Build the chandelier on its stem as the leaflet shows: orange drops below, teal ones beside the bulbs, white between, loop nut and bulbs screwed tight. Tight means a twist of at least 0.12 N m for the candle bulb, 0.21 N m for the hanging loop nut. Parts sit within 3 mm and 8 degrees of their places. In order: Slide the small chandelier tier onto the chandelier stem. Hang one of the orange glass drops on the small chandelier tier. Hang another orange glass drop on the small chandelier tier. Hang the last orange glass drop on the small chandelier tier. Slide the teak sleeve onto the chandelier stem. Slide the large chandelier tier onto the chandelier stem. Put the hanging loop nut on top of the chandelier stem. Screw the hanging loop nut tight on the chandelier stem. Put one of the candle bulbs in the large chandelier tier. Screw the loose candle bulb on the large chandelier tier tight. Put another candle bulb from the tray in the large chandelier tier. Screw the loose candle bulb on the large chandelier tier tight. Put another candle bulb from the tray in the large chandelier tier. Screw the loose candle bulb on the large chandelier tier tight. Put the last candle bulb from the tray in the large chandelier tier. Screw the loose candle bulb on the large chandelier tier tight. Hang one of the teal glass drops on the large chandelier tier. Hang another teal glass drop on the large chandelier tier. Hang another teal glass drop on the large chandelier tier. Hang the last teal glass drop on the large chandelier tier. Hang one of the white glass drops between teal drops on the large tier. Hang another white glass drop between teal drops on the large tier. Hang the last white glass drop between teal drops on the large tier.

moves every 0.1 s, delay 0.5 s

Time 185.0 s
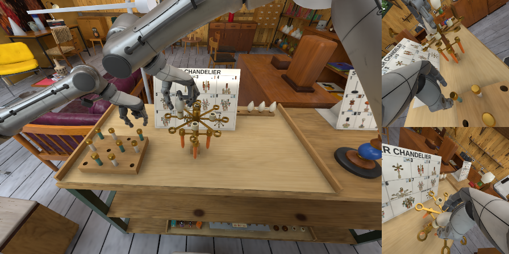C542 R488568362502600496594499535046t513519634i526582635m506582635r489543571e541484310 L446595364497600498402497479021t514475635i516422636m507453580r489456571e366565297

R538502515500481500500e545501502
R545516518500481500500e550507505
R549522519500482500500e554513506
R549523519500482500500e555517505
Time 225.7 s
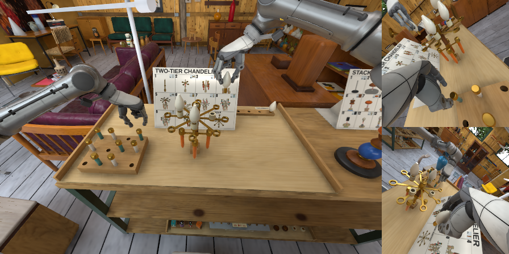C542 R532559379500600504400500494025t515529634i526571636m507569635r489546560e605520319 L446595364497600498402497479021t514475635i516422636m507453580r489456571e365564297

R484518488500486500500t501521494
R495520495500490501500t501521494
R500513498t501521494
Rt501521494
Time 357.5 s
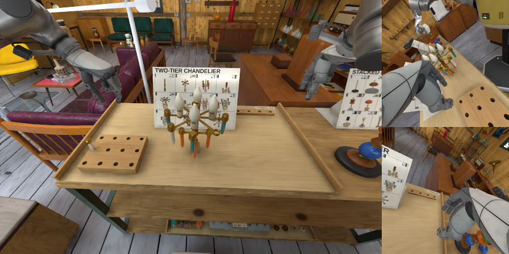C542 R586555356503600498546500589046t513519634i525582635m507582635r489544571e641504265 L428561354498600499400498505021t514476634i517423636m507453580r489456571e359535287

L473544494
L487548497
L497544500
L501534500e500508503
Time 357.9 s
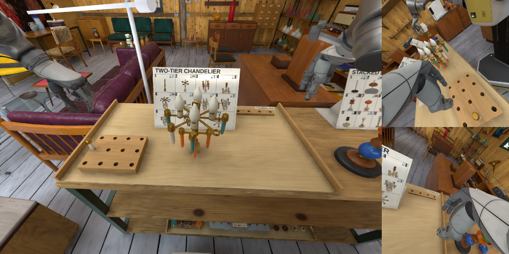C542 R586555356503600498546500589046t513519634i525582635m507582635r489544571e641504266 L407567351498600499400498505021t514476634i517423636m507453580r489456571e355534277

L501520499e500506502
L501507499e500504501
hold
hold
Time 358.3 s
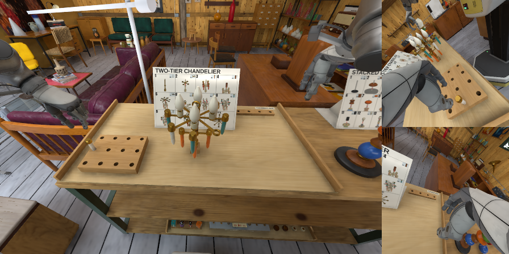C542 R586555356503600498546500589046t513519634i525582635m507582635r489544571e641504266 L398587349497600498400498505021t514476634i517423636m507453580r489456571e352537271

hold
hold
hold
hold
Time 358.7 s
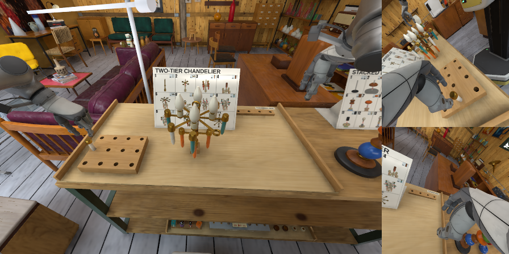C542 R586555356503600498546500589046t513519634i525582635m507582635r489544571e641504266 L398594349497600498400497505021t514476634i517423636m507453580r489456571e352540271

hold
hold
L502499499
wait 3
L500510499
L500520498t500499500i499502500
L500522498t501495500i500505500
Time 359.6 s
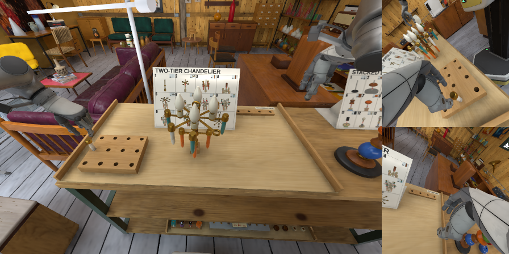C542 R586555356503600498546500589046t513519634i525582635m507582635r489544571e641504266 L398594349497600498400497505021t514476634i517423636m507453580r489456571e352539271

L501516499t501492500i500509500
L501508499t502490500i501511500
L501502499t502490500i501511500
Lt501497500i500502499
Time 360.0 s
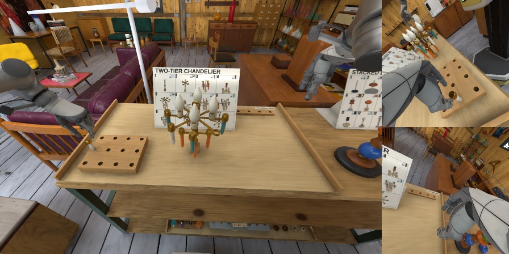C542 R586555356503600498546500589046t513519634i525582635m507582635r489544571e641504266 L398597349497600498400497505021t514476634i517423636m507453580r489456571e352540272

Lt500497498i501506497m500500499r500500499
Lt500491497i501511496m500500497r500500497
Lt501487496i502515496m500500496
L500496499t501487496i502513496r500500497
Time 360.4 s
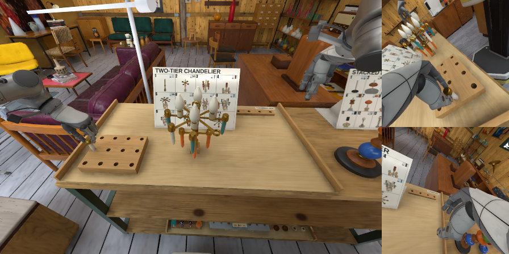C542 R586555356503600498546500589046t513519634i525582635m507582635r489544571e641504266 L398603349497600498400497505008t516467635i517432636m507453580r489456571e352543272

L501482498t501485496i502513496m500500497r500500497
L502467498t501485496m500500497r500500497
L509457495t501486496m500500497r500500497
L518455491t501486496m500500497r500499497
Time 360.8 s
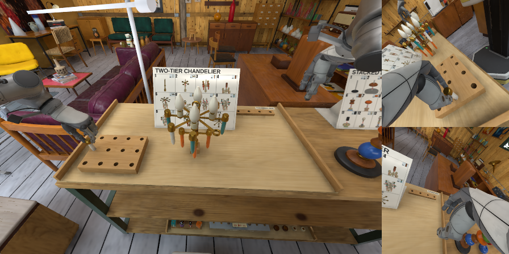C542 R586555356503600498546500589046t513519634i525582635m507582635r489544571e641504266 L398603349497600498400497505008t516468634i517434635m507453578r489456569e352543272

L530463487t501486496m500500497r500499497
L540473483t501486496m500500497r500499497e502488500
L546478481t501486496m500500497
L547479480500500499500t501486496m500500497r500499498
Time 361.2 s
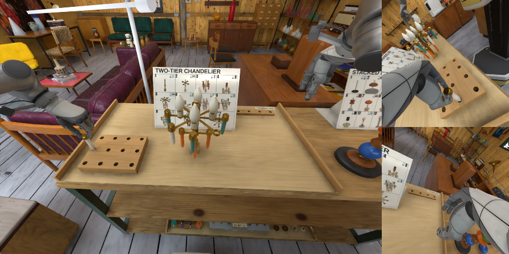C542 R586555356503600498546500589046t513519634i525582635m507582635r489544571e641504266 L400592348497600498400497505008t516468634i517434635m507453574r489456565e352539271

L547479480t501486496m500499498r500498499
L547478480t501486496m500499498
L548478480t501486496
L549479481t501486496
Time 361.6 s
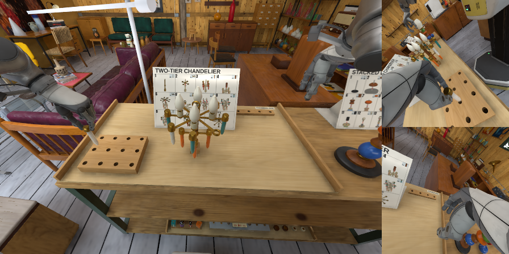C542 R586555356503600498546500589046t513519634i525582635m507582635r489544571e641504266 L413580343496600498400496505008t516468634i517434635m507453571r489455562e352534270

L550479484t501486496
L550478487t501486496e514501533
L550478490t501486496e519499538
L550478493t501486496e524496541
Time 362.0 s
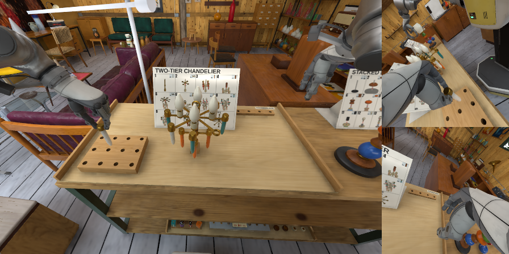C542 R586555356503600498546500589046t513519634i525582635m507582635r489544571e641504266 L433571335496600499400496505008t516468634i517434635m507452568r489453560e353532272

L550478497t501485496e528496543
L549478499t501485496
L548479502t501486496
L548479504t501486496
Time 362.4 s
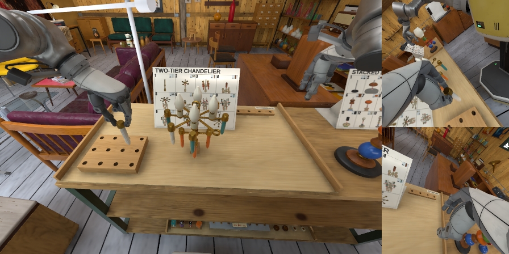C542 R586555356503600498546500589046t513519634i525582635m507582635r489544571e641504266 L454562329496600498400496505008t516468634i517434635m507452567r489453560e358532284

L548478505t501486496
L548478506t501486496
L548478507t501486496
L548479507t501486496e545484524
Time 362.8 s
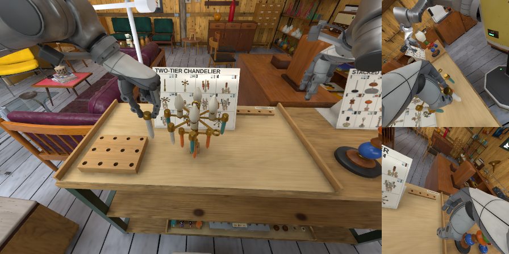C542 R586555356503600498546500589046t513519634i525582635m507582635r489544571e641504266 L475553328496600498400496505008t516467634i517434635m507452567r489453560e370530302

L549485507t501486496
L549495506t501486496
L539513505t501486496
L526529504t501486496
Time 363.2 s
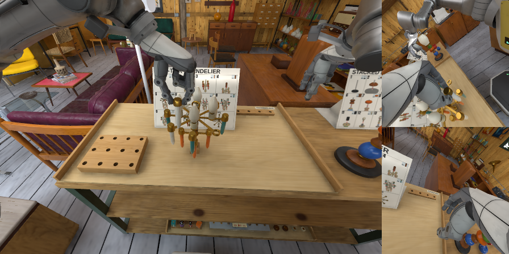C542 R585555356503600498546500589046t513519634i525582635m507582635r489544571e641504265 L498542331496600498400496505008t516467634i517434635m507452567r489453560e392524321

L513531502t501486496
L504525500t501486496
L500513499t501486496
L499504499t501486496
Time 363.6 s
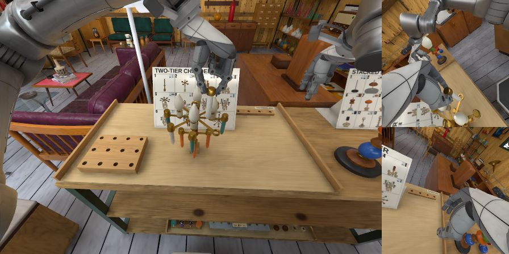C542 R585555356503600498546500589046t513519634i525582635m507582635r489544571e640504265 L518541334496600498400496505008t516467634i517434635m507452567r489453560e410520329

L499500499t501486496
Lt501486496
Lt501486496
Lt501486496
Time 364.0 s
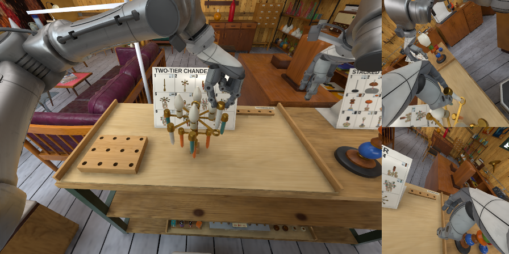C542 R585555356503600498546500589046t513519634i525582635m507582635r489544571e641503265 L522551335497600498400497505008t516467634i517434635m507452567r489453560e412525331

Lt501486496
Lt501486496
Lt501485496
Lt501485496
Lt501486496
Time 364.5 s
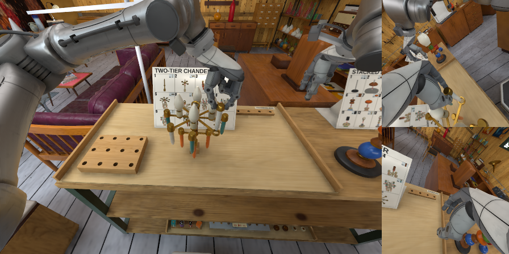C542 R585555356503600498546500589046t513519634i525582635m507582635r489544571e641504265 L522552335497600498400497505008t516467634i517434635m507452567r489453560e412526331

Lt501486496
L498499499t501486496
Lt501486496
L498499498t500486496
L498499498t500486496
Lt500486496
Lt500486496
L499506499t500485496
L500519498t500485496e498508501
L500532498t500486496e496516502
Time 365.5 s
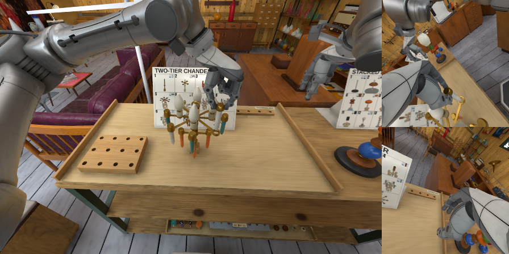C542 R585555356503600498546500589046t513519634i525582635m507582635r489544571e641504265 L521552335497600498400497505008t516467634i517434635m507452567r489453560e412526331

L499539499t500486495
L498538499t500485495
L498531499t500486496
L499519499t500486496
L499508498t500486496
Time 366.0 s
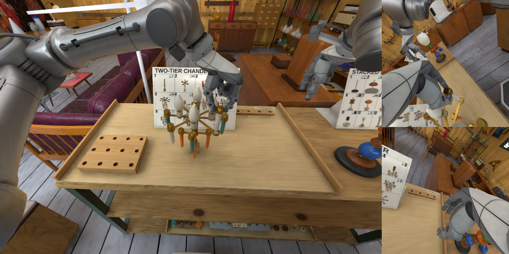C542 R585555356503600498546500589046t513519634i525582635m507582635r489544571e641503265 L522557335497600498400497505008t516467634i517434635m507452567r489453560e411530332

Lt500486496
Lt500485496
Lt500485496
Lt500486496
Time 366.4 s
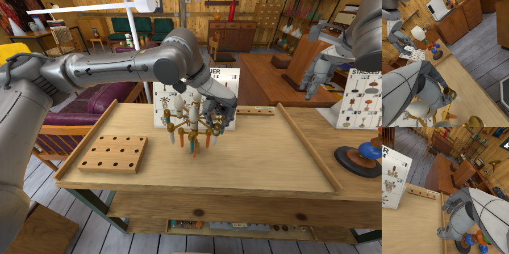C542 R585555356503600498546500589046t513519634i525582635m507582635r489544571e641504265 L522571335497600498400497505008t516467634i517434635m507452567r489453560e410537332

Lt500486496
L500499500500499500500t500486496
L501498501500497500500t500485496
L502498501500495500500t500485496
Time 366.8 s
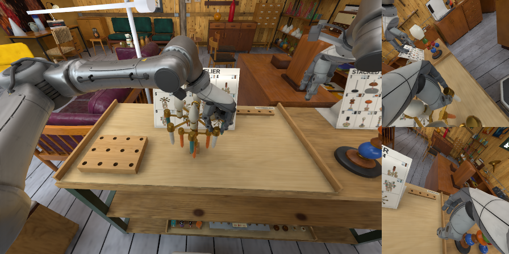C542 R585555356503600498546500589046t513519634i525582635m507582635r489544571e641504265 L522574335497600498400497505008t516467634i517434635m507452567r489453560e409539332

L503499501500495500500t500485496
L503500502501495500500t500485495
L503500502501495500500t500486496
L502499502500496499500t500486496i502512496
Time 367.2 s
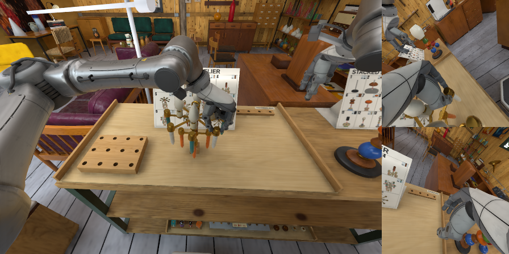C542 R585555356503600498546500589046t513519634i525582635m507582635r489544571e641504265 L522574335497600498400497505008t516467634i517434635m507452567r489453560e410539332

Lt500486496
Lt500486496
Lt500485496
Lt500485496
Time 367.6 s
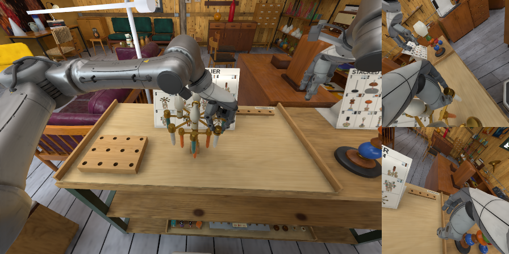C542 R585555356503600498546500589046t513519634i525582635m507582635r489544571e641504265 L523574336497600498400497496008t516468634i517434635m507452567r489453560e411538333

Lt501485496
Lt501485496
Lt501485496
Lt501485496
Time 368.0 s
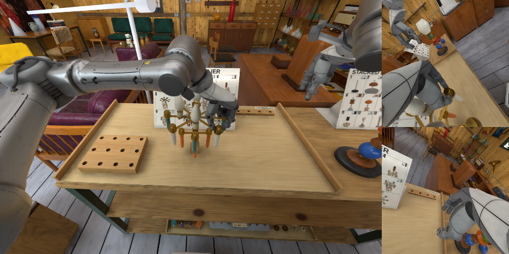C542 R586555356503600498546500589046t513519634i525582635m507582635r489544571e641504265 L524574337497600498400497494008t516468634i517435635m507452567r489453560e411538333

Lt501485496
L501499500501499500500t501485496
L501499500501498500500t501485496
L501499500500499500500t501485496i502511497
Lt501485496
Lt501485496
L500499499t501485496
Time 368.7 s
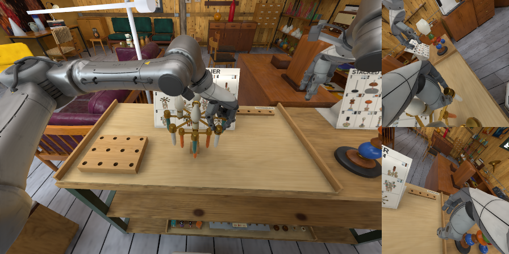C542 R586555356503600498546500589046t513519634i525582635m507582635r489544571e641504265 L524574337497600498400497493009t515468634i517435635m507452567r489453560e411538333

Lt501485496
Lt501485496
Lt501485495
Lt501485496
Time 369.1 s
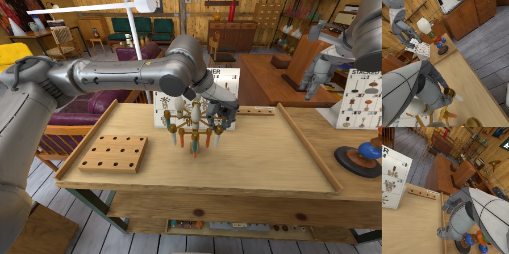C542 R586555356503600498546500589046t513519634i525582635m507582635r489544571e641504265 L524574337497600498400497492009t515468634i518435635m507452567r489453560e412538333

Lt501485496
L501499500500499500500t501485496
Lt501485496
Lt501485496
Lt501485496
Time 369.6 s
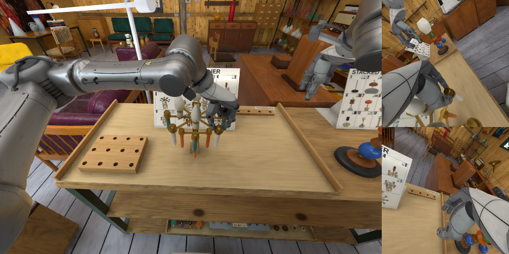C542 R586555356503600498546500589046t513519634i525582635m507582635r489544571e641504265 L524574337497600498400497492009t515468634i518435635m507452567r489453560e412538333

Lt502485496
Lt502485496
Lt502485496
Lt502484496
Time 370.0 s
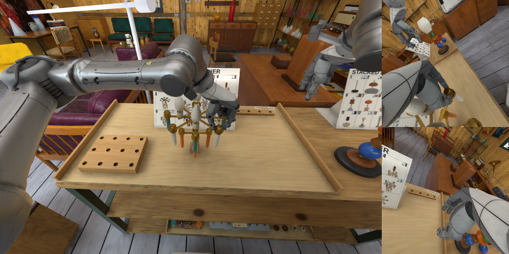C542 R586555356503600498546500589046t513519634i525582635m507582635r489544571e641504265 L525574337497600498400497491009t515468634i518435635m507452567r489453560e412538333

Lt502484496
hold
L501499499500499499500
L502499500500498499500
L502499501
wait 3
Li501509497
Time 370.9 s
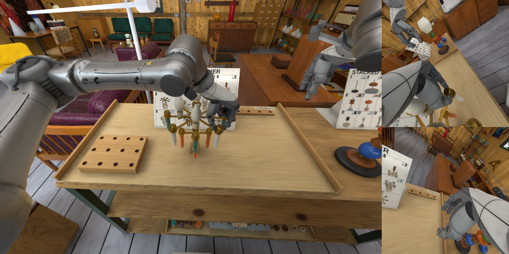C542 R586555356503600498546500589046t513519634i525582635m507582635r489544571e641504265 L525573337497600498401497490009t515469634i518435635m507452567r489453560e412538333

hold
hold
hold
hold
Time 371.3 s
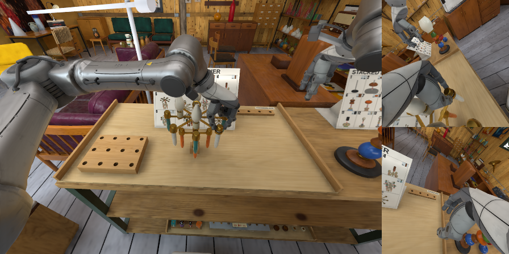C542 R586555356503600498546500589046t513519634i525582635m507582635r489544571e641504265 L525573338497600498401497489009t515469634i518436635m507452567r489453560e412538333

hold
hold
hold
hold
hold
L501499500501499500500
L502499501501498500500
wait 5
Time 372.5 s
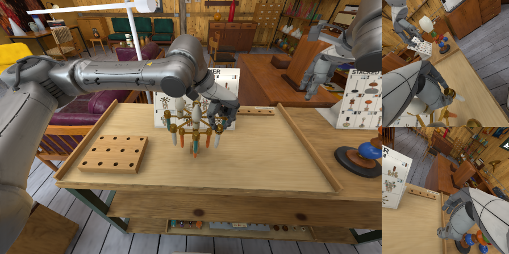C542 R586555356503600498546500589046t513519634i525582635m507582635r489544571e641504266 L525573338497600498401497488009t515469634i518436635m507452567r489453560e413538333

hold
Lt504483495i500508497
hold
hold
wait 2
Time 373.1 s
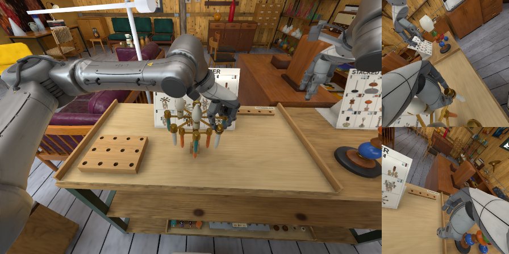C542 R586555356503600498546500589046t513519634i525582635m507582635r489544571e641504266 L525573338497600498401497488009t515469634i518436635m507452567r489453560e413538333

hold
hold
L500499498500502499500
L498499496500504499500
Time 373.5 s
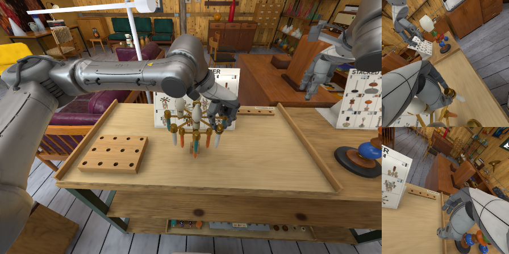C542 R586555356503600498546500589046t513519634i525582635m507582635r489544571e641504266 L525573338497600498401497488009t515469634i517435635m507452567r489453560e413538333

L497499495500505500500
L497499495500505500500
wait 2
L500499498500501500500
hold
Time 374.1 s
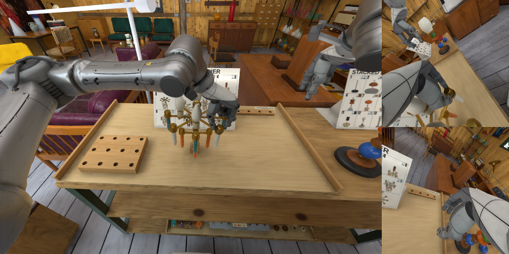C542 R586555356503600498546500589046t513519634i525582635m507582635r489544571e641504265 L524573337497600498400497492008t516468634i517434635m507452567r489453560e412538333

hold
hold
hold
L501499501500498499500
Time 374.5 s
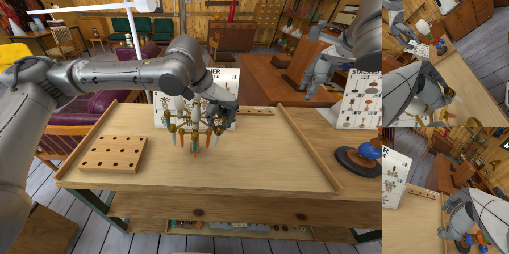C542 R585555356503600498546500589046t513519634i525582635m507582635r489544571e641504265 L524573336497600498400497495008t516467634i517434635m507452567r489453560e411538333

L503499502500495499500
L504499503500494500500
L504500503500495500500
L504500503501495500500
L504499503501495499500
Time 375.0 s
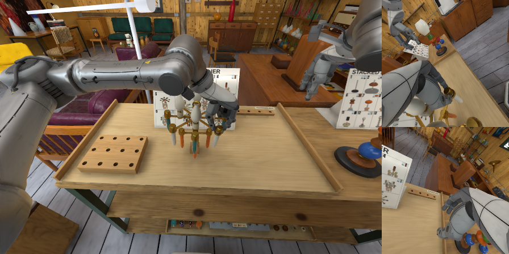C542 R585555356503600498546500589046t513519634i525582635m507582635r489544571e641504265 L524573336497600498400497495008t516467634i517434635m507452567r489453560e411538333

L503499502500496499500
hold
Lt504484495
Lt504484495
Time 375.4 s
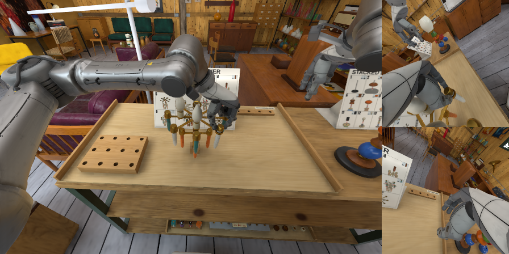C542 R586555356503600498546500589046t513519634i525582635m507582635r489544571e641504265 L525573338497600498401497488008t516468634i517434635m507452567r489453560e413538334

Lt504484495i501507498
hold
Lt504484496
Lt504484495
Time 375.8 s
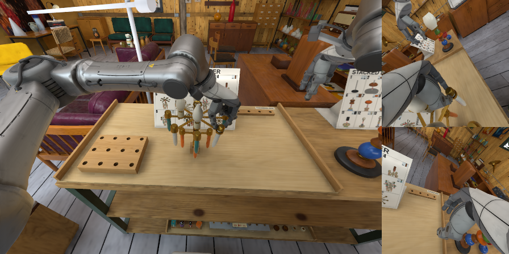C542 R586555356503600498546500589046t513519634i525582635m507582635r489544571e641504266 L526573339497600497402497482008t516468634i517436635m507452567r489453560e413538334

hold
hold
hold
hold
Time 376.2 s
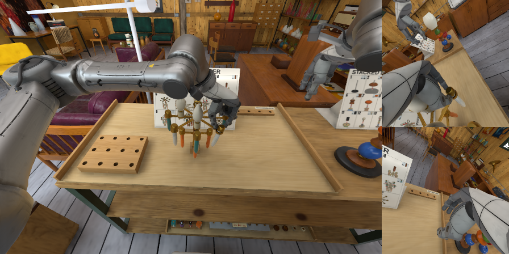C542 R586555356503600498546500589046t513519634i525582635m507582635r489544571e641504265 L526573339497600497402497482006t516467633i517437634m507452567r489453560e413538334

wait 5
L500499496500503500500
L498499494500506500500
L497499493500507500500
L497499493500507499500
L497500493500507499500t503486496i501507498
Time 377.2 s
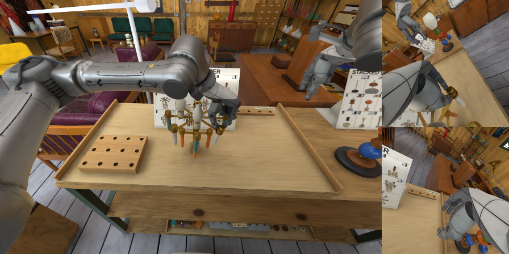C542 R586555356503600498546500589046t513519634i525582635m507582635r489544571e641504265 L526573339498600498402497482005t516466633i517438634m507452567r489453560e413538333

L497500494500506500500t502489497i501506498
L497500495500504500500t500497499i500502499
L498501497t500502500i500501500
Li500500499
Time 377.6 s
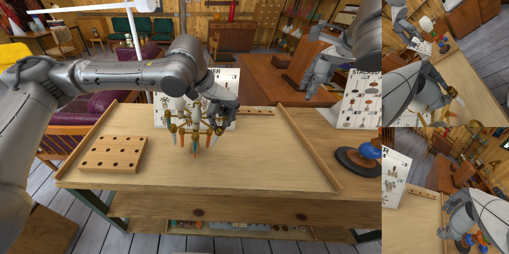C542 R585555356503600498546500589046t513519634i525582635m507582635r489544571e641504265 L525573337497600498400497491004t516465633i517437635m507452567r489453560e412538333

Lt500501500i500499500
Lt500501500
Lt500503500i500497500
Lt499508500i500491500m500501503r500501503
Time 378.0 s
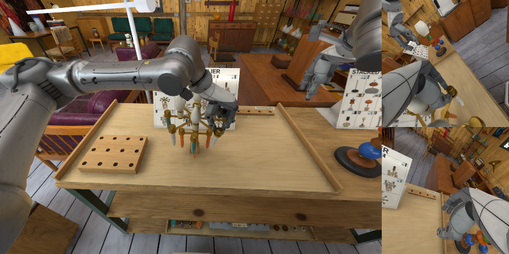C542 R585555356503600498546500589046t513519634i525582635m507582635r489544571e641504265 L524574336498600499400498497005t516465633i517436635m507452567r489453560e411539333

Lt498511501i499489501m500501504r500501505
Lt498511501i499491501m500501508r500501506
Lt499504501m500501508r500501506
Lt500499500i500498500m500500507r500502505
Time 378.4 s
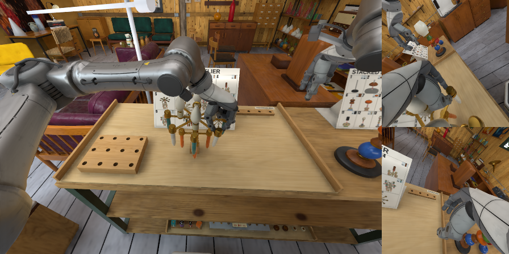C542 R585555356503600498546500589046t513519634i525582635m507582635r489544571e641504265 L524574336498600498400498497008t516468633i517435635m507452567r489453560e411539333

Lt501496500m500500502r500502504
L499499499500499500500m499500502
L498499498501495501500t500499500m499500502e498494499
L498499498503490501500
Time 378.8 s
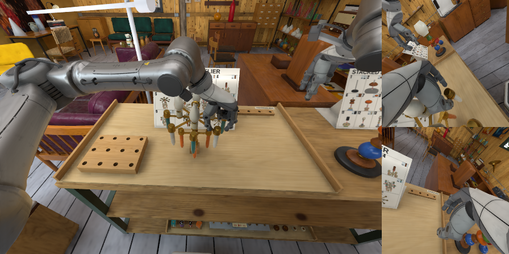C542 R585555356503600498546500589046t513519634i525582635m507582635r489544571e641504265 L524574336498600498400497497025t514480634i516423635m507453574r489454566e411539333

L498499498504486500500
L498500498504484500500
L498500498503483501500
L498500498503483501500
